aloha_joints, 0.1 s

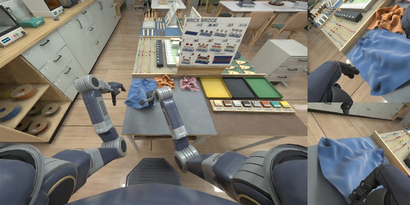R joints -35 25 11 91 -2 -78 -4, 509 21 72, 0 1 -100, 89 45 1, 0, tips 13 37 125, 24 45 124, 6 48 126, -10 43 56, -21 42 51. L joints -10 29 25 105 8 -99 -29, 509 218 143, 0 0 -100, -96 29 0, 96, tips 15 12 123, 23 -106 124, 6 -106 125, -10 -40 66, -22 -39 59. Torso joints 533. Base. Head 0 54. Camera 106 1 644, 58 0 -81, 0 -100 0
[-0.175, 0.499, 0.433, 1.834, 0.132, -1.733, -0.508, 1.00, 0.015, 0.012, 0.123, 0.023, -0.106, 0.124, 0.006, -0.106, 0.125, -0.010, -0.040, 0.066, -0.022, -0.039, 0.059, -0.606, 0.437, 0.193, 1.582, -0.039, -1.356, -0.069, 0.00, 0.013, 0.037, 0.125, 0.024, 0.045, 0.124, 0.006, 0.048, 0.126, -0.010, 0.043, 0.056, -0.021, 0.042, 0.051, 0.533, 0.000, 0.000, 0.000, 0.001, 0.949]

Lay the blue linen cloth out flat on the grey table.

[-0.176, 0.499, 0.433, 1.834, 0.132, -1.732, -0.508, 1.00, 0.015, 0.012, 0.123, 0.023, -0.106, 0.124, 0.006, -0.106, 0.125, -0.010, -0.040, 0.066, -0.021, -0.039, 0.059, -0.629, 0.346, 0.187, 1.705, -0.056, -1.395, -0.020, 0.01, 0.018, 0.068, 0.111, 0.019, 0.034, 0.119, 0.004, 0.033, 0.117, -0.011, 0.043, 0.056, -0.021, 0.041, 0.051, 0.533, 0.000, 0.000, 0.000, 0.002, 0.949]
